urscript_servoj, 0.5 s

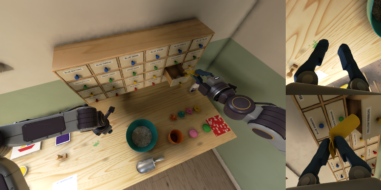R joints 122 69 74 117 27 20 22, 513 -226 415, 92 33 -21, -19 -7 -98, 3. L joints 123 33 50 117 60 -15 -51, 348 189 160, 0 0 -100, -64 -77 0, 18. Torso joints 455. Base. Head 0 60. Camera 227 0 741, 50 0 -87, 0 -100 0
servoj([2.1216, 1.2128, 1.2901, 2.0499, 0.4688, 0.3576, 0.3875]) # right
rq_move(243) # right
servoj([2.1507, 0.5776, 0.8699, 2.0503, 1.0415, -0.2644, -0.8896]) # left
rq_move(193) # left
set_torso([0.455])
set_base([0.000, 0.000, 0.0000])
set_head([-0.0012, 1.0470])

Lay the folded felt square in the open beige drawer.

servoj([1.9812, 0.9803, 1.2483, 1.7415, 0.2742, 0.3149, 0.3089]) # right
rq_move(255) # right
servoj([2.1512, 0.5784, 0.8701, 2.0502, 1.0414, -0.2658, -0.8902]) # left
set_base([0.000, 0.000, -0.0001])
set_head([-0.0034, 1.0469])
